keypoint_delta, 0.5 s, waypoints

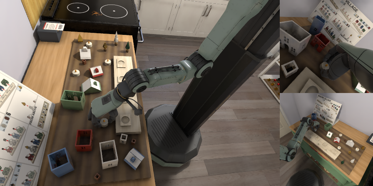R -60 659 343, 0 100 0, -96 0 -27, 28, tips 19 31 149, 31 77 150, 8 78 150, -13 48 75. Base. Camera 695, 12 78 61, 99 -15 0

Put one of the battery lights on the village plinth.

R501474500486501496515501504t501509498i499496499m500496498r500502494
